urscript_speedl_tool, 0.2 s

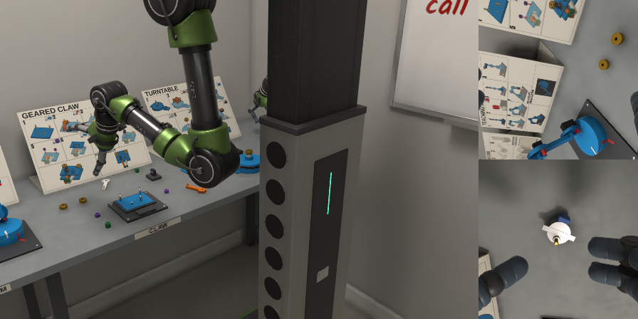R 101 618 1847, 0 100 0, 79 0 -62, 47, tips 0 -33 129, 12 31 130, -12 31 130. L -464 469 1178, -68 56 47, 46 83 -32, 126, tips 0 75 145, 12 -74 147, -12 -74 147. Base. Camera 692, 0 39 92, 100 1 0

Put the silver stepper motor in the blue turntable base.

speedl(in_tool([0.001, 0.003, 0.012, 0.00, 0.00, 0.17]), a=5) # right
rq_move(161) # right
set_thumb([0.000, 0.000, 0.000]) # right
set_index([0.000, 0.000, 0.000]) # right
set_middle([0.000, 0.000, 0.000]) # right
speedl(in_tool([0.000, 0.000, 0.000, 0.00, 0.00, 0.00]), a=5) # left
rq_move(0) # left
set_thumb([0.000, 0.000, 0.000]) # left
set_index([0.000, 0.000, 0.000]) # left
set_middle([0.000, 0.000, 0.000]) # left
set_base([0.000, 0.000, 0.00])
